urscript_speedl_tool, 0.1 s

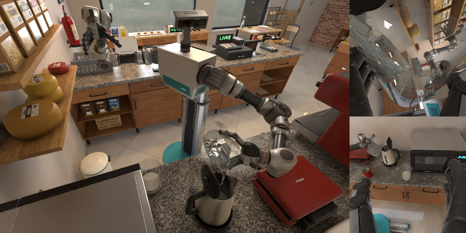R -331 237 802, 42 42 -81, -88 -2 -47, 126, tips 0 -75 145, 23 74 147, 0 74 147, -23 74 147. L 191 527 450, -96 2 26, 10 -89 44, 109, tips 0 66 145, 23 -63 147, 0 -61 147, -23 -58 147. Base. Camera 824, 1 63 78, 100 -1 0

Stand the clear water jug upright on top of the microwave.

speedl(in_tool([0.000, 0.000, 0.000, 0.00, 0.00, 0.00]), a=5) # right
rq_move(0) # right
set_thumb([0.000, 0.000, 0.000]) # right
set_index([0.000, 0.000, 0.000]) # right
set_middle([0.000, 0.000, 0.000]) # right
set_ring([0.000, 0.000, 0.000]) # right
speedl(in_tool([0.011, 0.002, -0.008, -0.04, 0.02, -0.13]), a=5) # left
rq_move(64) # left
set_thumb([0.000, 0.000, 0.000]) # left
set_index([0.000, 0.000, 0.000]) # left
set_middle([0.000, 0.000, 0.000]) # left
set_ring([0.000, 0.000, 0.000]) # left
set_base([0.000, 0.000, 0.00])
